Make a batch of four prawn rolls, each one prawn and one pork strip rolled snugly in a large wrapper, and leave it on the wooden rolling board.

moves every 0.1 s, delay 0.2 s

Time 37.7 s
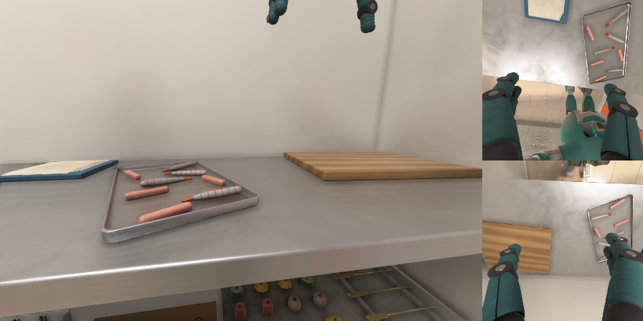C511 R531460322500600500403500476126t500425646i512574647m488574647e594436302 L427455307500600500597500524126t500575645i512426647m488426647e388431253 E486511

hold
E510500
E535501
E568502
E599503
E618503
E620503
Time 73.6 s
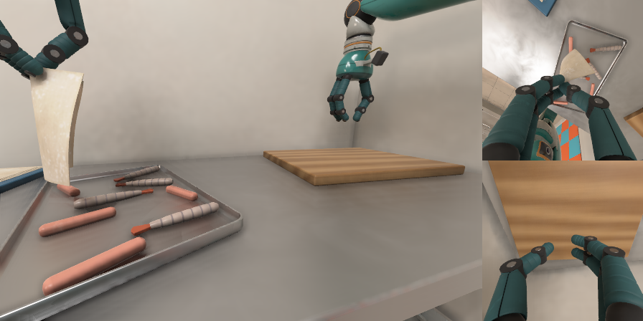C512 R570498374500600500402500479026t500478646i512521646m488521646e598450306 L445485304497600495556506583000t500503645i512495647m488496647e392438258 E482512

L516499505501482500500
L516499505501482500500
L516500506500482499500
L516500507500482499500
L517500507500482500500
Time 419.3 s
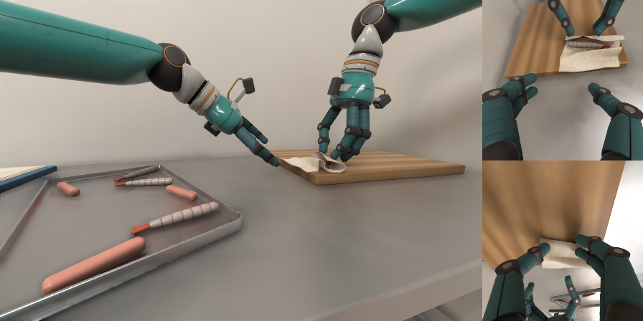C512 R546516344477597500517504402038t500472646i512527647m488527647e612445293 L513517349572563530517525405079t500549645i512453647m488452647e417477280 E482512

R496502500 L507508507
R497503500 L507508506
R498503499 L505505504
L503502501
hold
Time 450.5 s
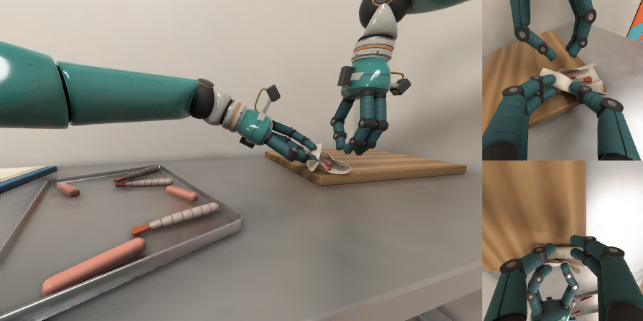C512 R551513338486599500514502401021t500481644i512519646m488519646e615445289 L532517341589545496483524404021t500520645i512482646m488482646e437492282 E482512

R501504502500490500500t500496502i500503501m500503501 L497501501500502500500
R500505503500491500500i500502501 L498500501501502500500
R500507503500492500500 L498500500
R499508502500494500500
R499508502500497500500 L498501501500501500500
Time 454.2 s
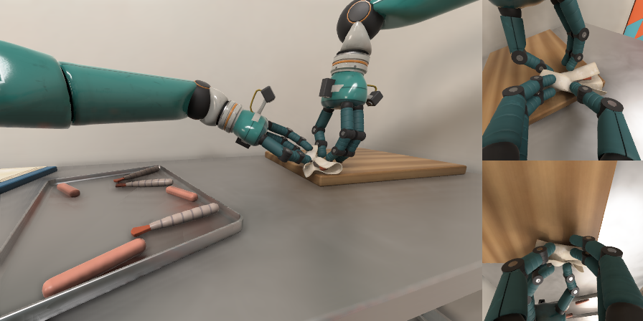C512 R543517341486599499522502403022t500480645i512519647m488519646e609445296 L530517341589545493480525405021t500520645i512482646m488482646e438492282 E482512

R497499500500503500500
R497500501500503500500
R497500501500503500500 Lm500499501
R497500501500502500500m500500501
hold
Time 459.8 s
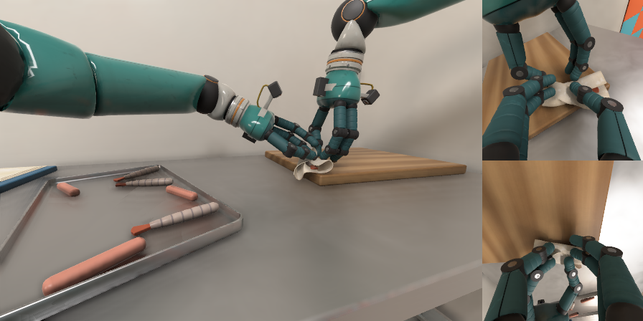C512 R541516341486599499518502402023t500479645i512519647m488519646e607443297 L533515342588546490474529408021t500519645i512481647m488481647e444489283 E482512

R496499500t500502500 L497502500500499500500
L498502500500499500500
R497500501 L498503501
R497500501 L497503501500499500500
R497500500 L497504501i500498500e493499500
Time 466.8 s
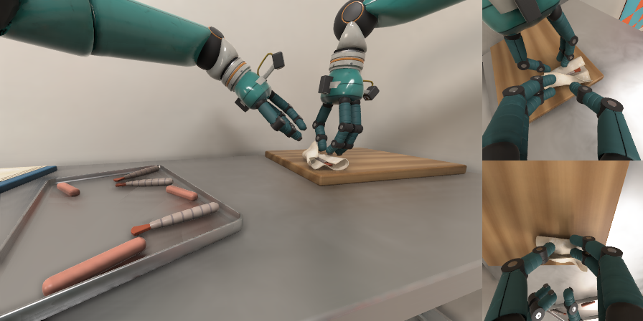C512 R546514347490599500525502403022t500480645i512519647m488519646e606444298 L527506345574567494470525408020t500519645i512482646m488482647e445474285 E482512

R498504500
R500505500
R500504500
R499502500
hold
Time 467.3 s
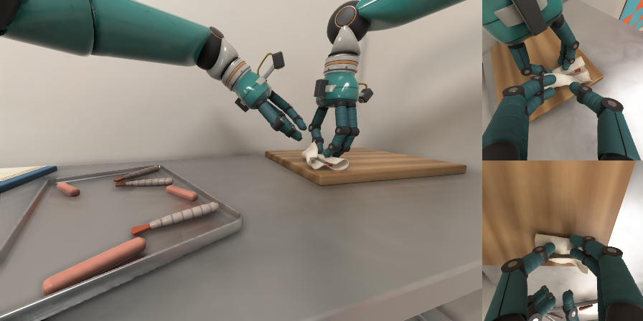C512 R545516347491600499527502404022t500480645i512519647m488519646e605444299 L527506345574567494470525408020t500519645i512482646m488482647e445474285 E482512

R500501500
hold
hold
R498501499 L497501498500498499500
R497501499 L495501496499496499500
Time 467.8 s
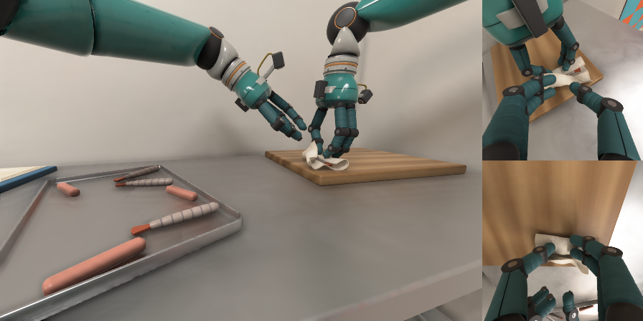C512 R545516347491600500527502404022t500480645i512519647m488519646e605444299 L527506345574567494470525408020t500519645i512482646m488482647e445474285 E482512

R495501498500499500500e496496502 L493501495499495499500
R493502498 L493501494500496498500
R493501499500498500500 L493501495500496498500
R494501499499498500500 L493501495500496499500
R493501499499497500500 L494500495500496499500
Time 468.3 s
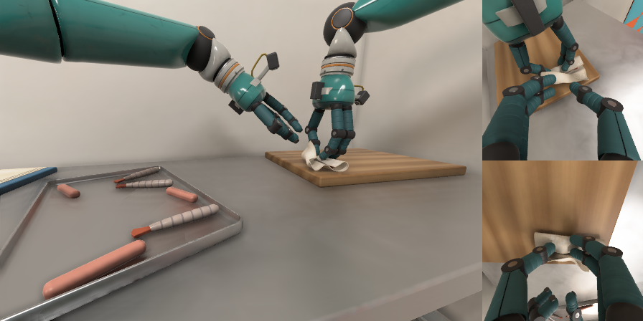C512 R542517346491600500529502404021t500480645i512519647m488519646e603443300 L524507343576565500478525406020t500519645i512482646m488482647e434477284 E482512

R493501498500497500500 L493501495500496499500
R493501498500497500500t500499501 L493502495500496499500
R493501499500496500500 L494501495500496498500
R493501499500496500500 L493501496500496498500
R494502499500496500500 L493501496500496499500
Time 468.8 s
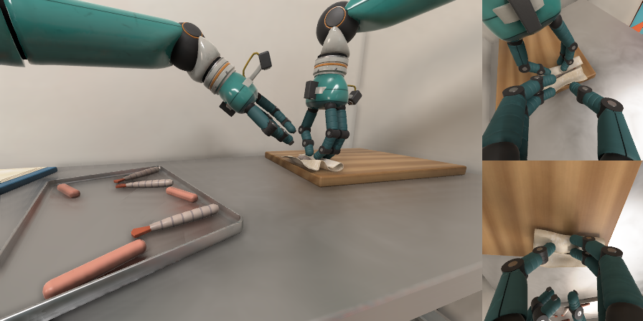C512 R538517345491600499534502406021t500480645i512519647m488519646e601443301 L520508340578563506486526404020t500519645i512482646m488482647e424479282 E482512

R495501499499497500500 L493502496500496499500
R495501500499498500500 L494502496500496499500
Rt500498501 L496501497
L498500499500499500500
hold
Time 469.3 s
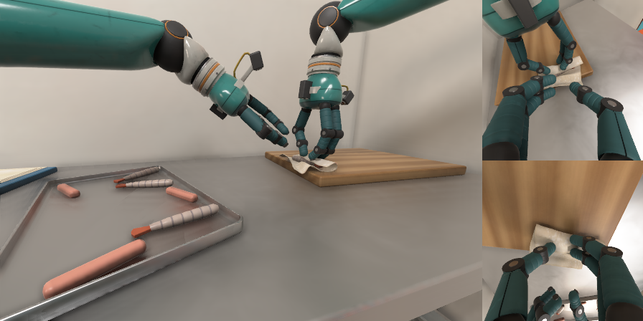C512 R536517345491600498539502408021t500481645i512519647m488519646e600443303 L517508338578561512494526404020t500519645i512482646m488482647e417480280 E482512

hold
hold
hold
Rt500497501
hold
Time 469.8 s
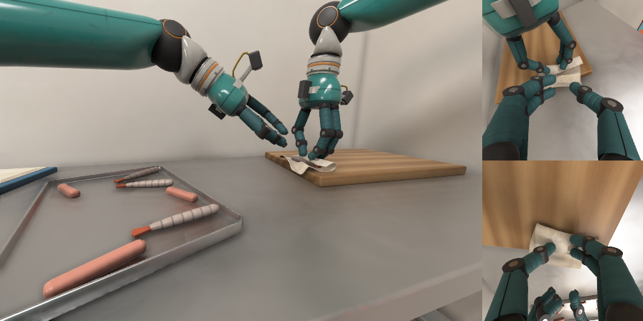C512 R535517345491600498539502408021t500481646i512519647m488519646e600443303 L517508338578561512494526404020t500519645i512482646m488482647e417480280 E482512

hold
hold
R501502500500500500500t500497500
hold
Rt500498500
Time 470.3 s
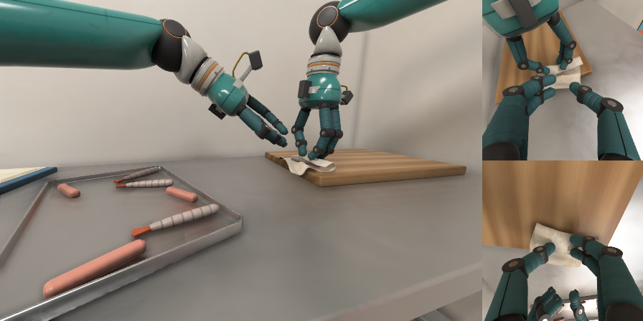C512 R535517345491600498539502408022t500480646i512519647m488519646e600443303 L517508338578561512494526404020t500519645i512482646m488482647e417480280 E482512

R500501501
hold
hold
R501501501
Rt500499501
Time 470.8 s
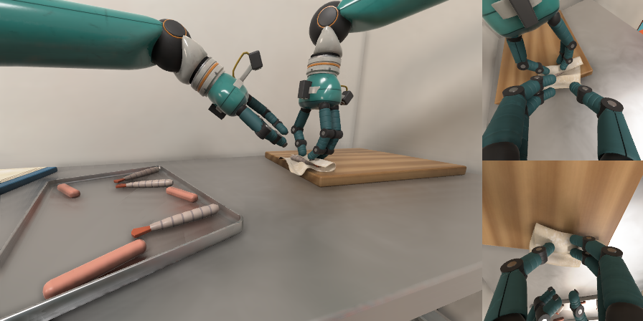C512 R535517345491600498539502408023t500479645i512519647m488519646e600443303 L517508338578561512494526404020t500519645i512482646m488482647e417480280 E482512

Rt500500501
hold
hold
hold
hold
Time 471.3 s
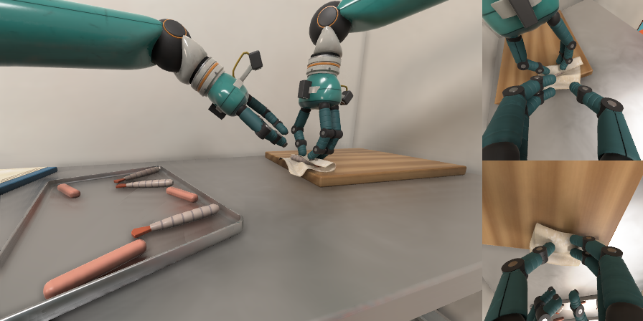C512 R535517345491600498539502408022t500480646i512519647m488519646e600443303 L517508338578561512494526404020t500519645i512482646m488482647e417480280 E482512

hold
hold
Rt500499500
hold
Rm500500501
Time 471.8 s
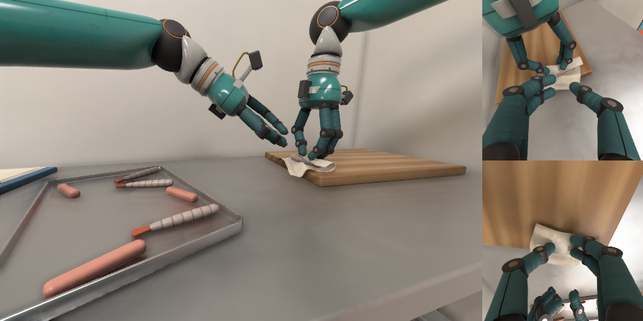C512 R535517345491600498539502408022t500480646i512519647m488519646e600443303 L517508338578561512494526404020t500519645i512482646m488482647e417480280 E482512

hold
hold
hold
hold
hold
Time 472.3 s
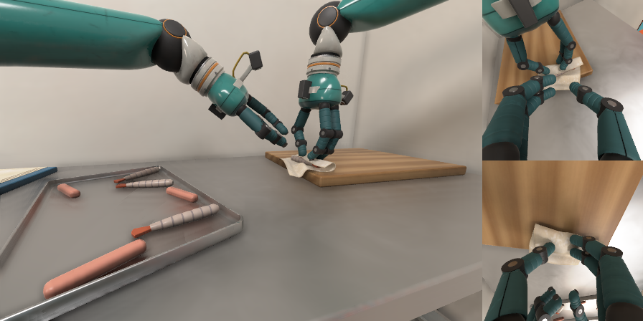C512 R535517345491600498539502408022t500480646i512519647m488519647e600443303 L517508338578561512494526404020t500519645i512482646m488482647e417480280 E482512

hold
Rm500501500 L501502506500498499500t500508500i500492500m500492500
Rt500500499 L501502510500495498500t500516500i500483500m500484500
Rt500500499 L502503511500495497500t500524500i500476500m500476500e501500501
L502503511500495497500t500523500i500476500m500476500
Rt500500501 L501503511500494498500t500516500
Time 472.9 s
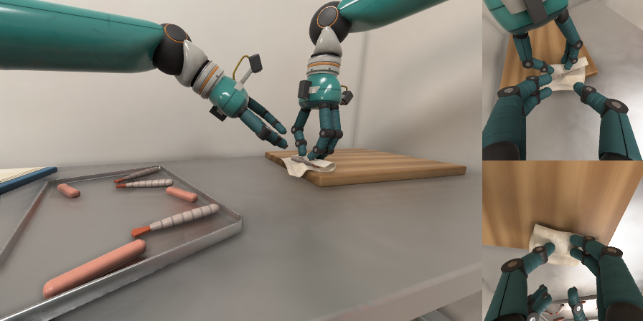C512 R535517345491600498539502408022t500480645i512519647m488519647e600443303 L517509341579560515499526404040t500529646i512472646m488472647e418480280 E482512

Rt500499500i500499499 L502502511500494498500
Rt500503500i500496499m500497500 L501503511500494497500
Rt500506498i500494498m500495498 L501503512500495497500m500499500
Rt500505499i500495499m500495499 L501502512500495498500
L502500511500494498500
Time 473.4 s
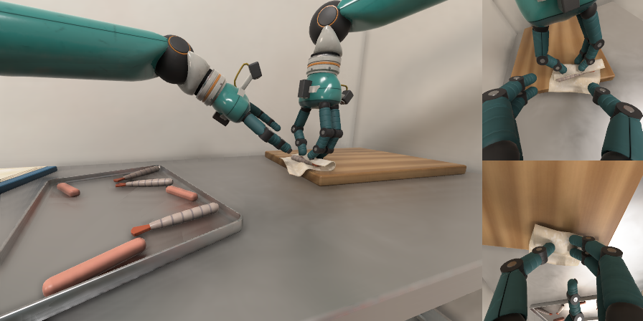C512 R535516345491600498539502408018t500481645i512516646m488517646e600443303 L518510348580555524511526404079t500549646i512452646m488452647e419481281 E482512

Rt500498501i500501501m500501501 L502501510500494497500
Rt500496501 L503502510500495497500
Rt500497501 L506506507500497499500
L509508504
L510508504
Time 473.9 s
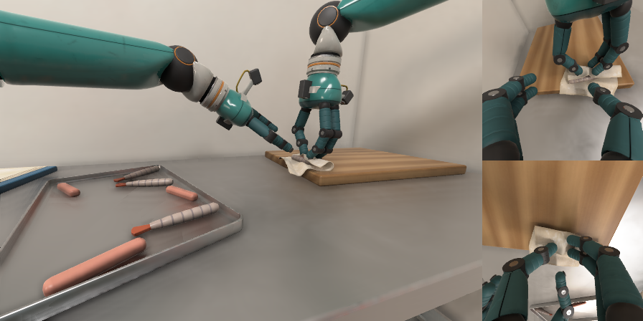C512 R536516345491600498539502408016t500482644i512515646m488515646e600443303 L520511353579552531521525405079t500549646i512452646m488452647e422483281 E482512

L508507504
L504504502
L501502500
hold
hold
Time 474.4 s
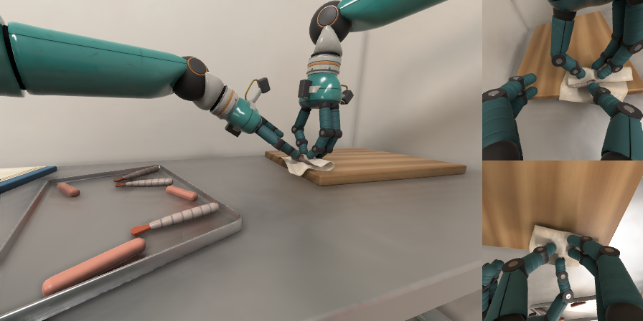C512 R536516345491600498539502408016t500482645i512515646m488515646e600443303 L523514354579552531521525405079t500549646i512452646m488452647e426484282 E482512

L501501500
L502502500
L502504500
L501504499
L501504499
L501504499
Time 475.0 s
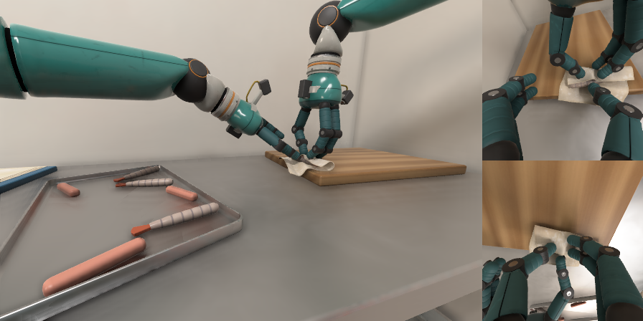C512 R536516345491600498539502408016t500482645i512515646m488515646e600443303 L524515354579553531521525405079t500549646i512452646m488452647e426485282 E482512

L501503499
L500502500
L500502500
L500503500
hold
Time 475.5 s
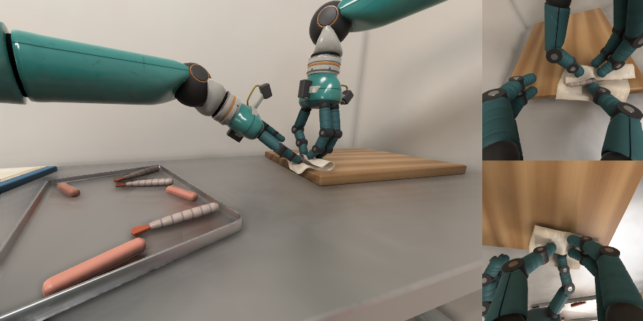C512 R536516345491600498539502408016t500482645i512515646m488515646e600443303 L524517354579552531521525405080t500549646i512452646m488452647e426486282 E482512

L500503500500500500500
Lt500501500
hold
hold
R501500500500501500500 Lt500502500
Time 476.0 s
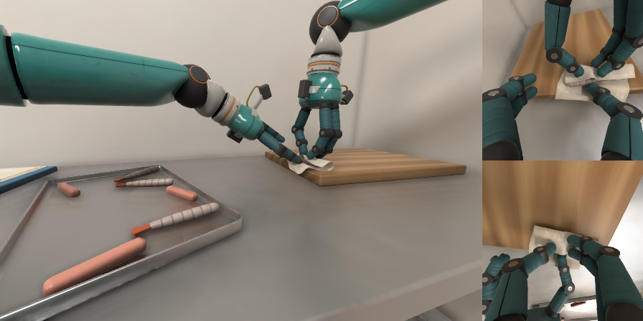C512 R536516345491600498539502408016t500482645i512515646m488515646e600443303 L524517354580552531521524405079t500548645i512452646m488452647e426486282 E482512

R502500500500502500500 L500503501
R503500500500505500500
R504499501500507500500 Lt500502500
R504500501500508500500
R504500500500508500500e502497497
R504500500500509500500
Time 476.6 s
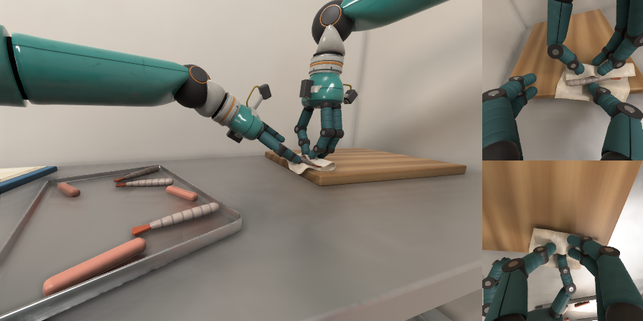C512 R537516345491600499531502405017t500481645i512515646m488516646e601443302 L524517354580552531521524405079t500549645i512452646m488452647e426486282 E482512

R503500500500508500500 Lt500502500
R503500500500506500500
R502500500500505500500
hold
hold
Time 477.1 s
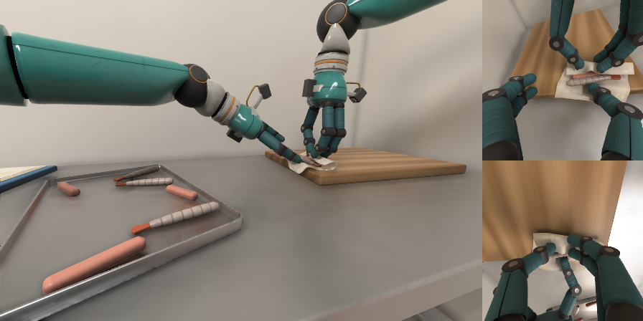C512 R539516345491600501518502402017t500481645i512515646m488516646e602442301 L524517354580552531521524405080t500549645i512452646m488452647e426486282 E482512

R501499501499500500500
R501497501497499500500
R499496501495497500500
R497495501494495500500t500499500i500504500m500503500
R495495501493494500500 Lt500503500
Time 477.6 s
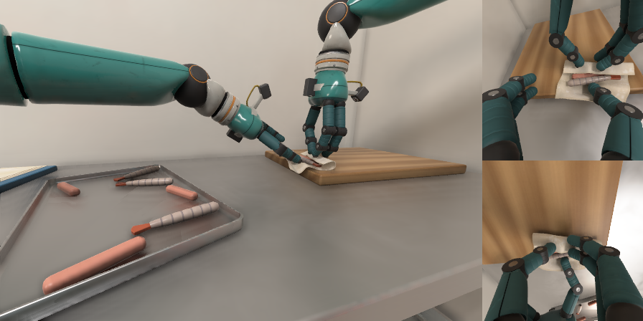C512 R539515345491600499516500401017t500481645i512515646m488516646e602442301 L524517354580552531521524405080t500549645i512452646m488452647e426486282 E482512

R494496501492494499500
R493499501492493499500
R492501501493492500500
R491501501493492500500
R492500501494493500500
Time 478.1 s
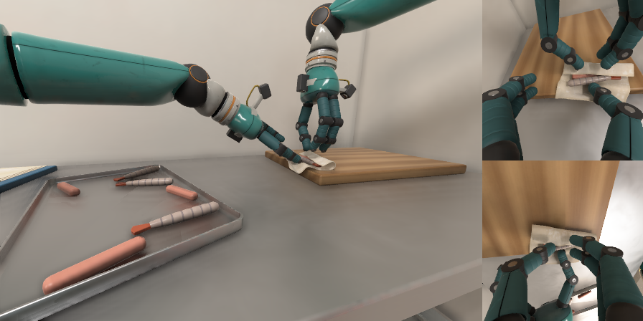C512 R536513345493598483529485405021t500480645i512519646m488518646e594443307 L524517354580552531521524405080t500549645i512452646m488452647e426486282 E482512

R494501500495494500500
R496502500496496500500e490499505 Lt500502501
hold
R499500500
Lt500502500
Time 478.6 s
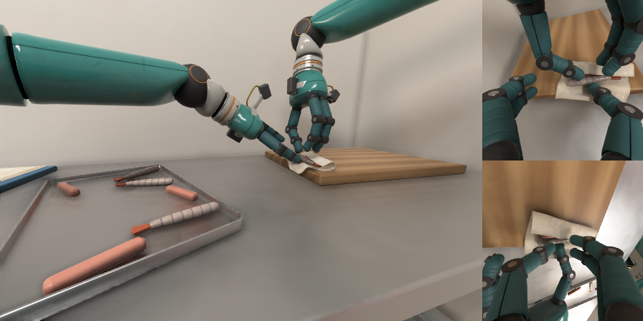C512 R533513345495596473539477411021t500480645i512519646m488519646e588444310 L524517354580552531521524405080t500549646i512452646m488452647e426486282 E482512

hold
hold
R499500500499499500500
R498500500498498499500
R497501501497498499500 Lt500502499
R496501501496498499500
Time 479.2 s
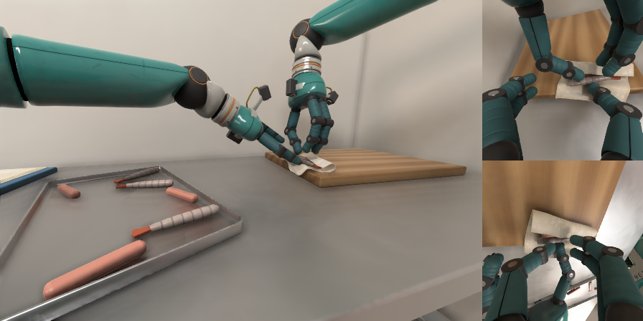C512 R532514345496596472540476411021t500480645i512519646m488519646e587445310 L524517354580552531521524405080t500549646i512452646m488452647e426487281 E482512

R497502501496498498500
R498502500496498499500
R498503500496498499500
R498504500497498499500
R499504499497498499500
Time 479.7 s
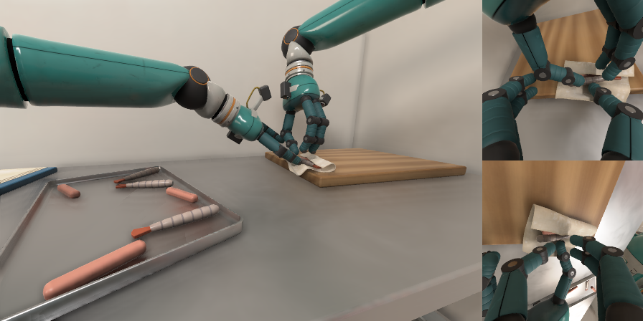C512 R531515345499594465542468415021t500480645i512519646m488519646e582447313 L524518354580552531521524405080t500549645i512452646m488452647e427487281 E482512

R500504499498499500500
R500504500
R501504500 Lt500502501
R502503500
R503503500t500499501
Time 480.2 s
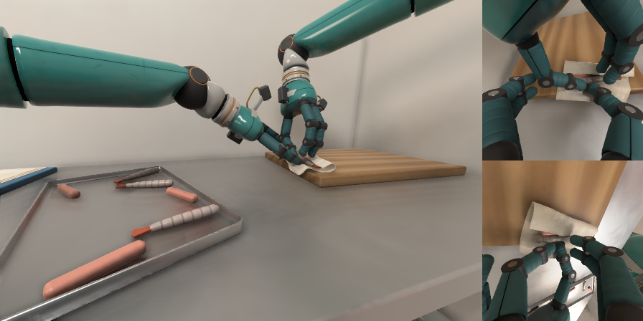C512 R530517345501592461544465417021t500480645i512519646m488519646e580448314 L524518354580552531521524405080t500549645i512452646m488452647e426487281 E482512

R504502500500501500500
R505501501500502500500
R505500501500503500500
R505500500
R504500500500502500500
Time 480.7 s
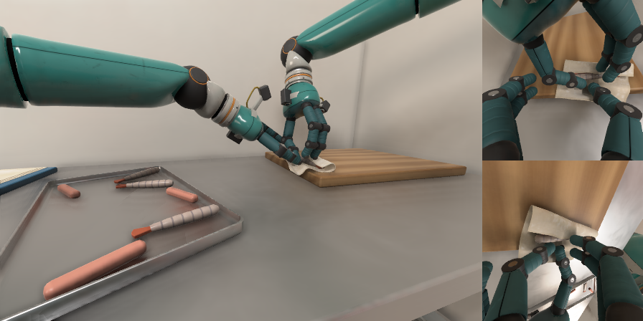C512 R532518345500592462542465416022t500480646i512519646m488519646e582448313 L524517354580552531521524405080t500549646i512452646m488452647e426487281 E482512

R504500500500503500500 Lt500502499
R503500500499503500500
R503500501499502500500
R503500501500502500500
R503500500
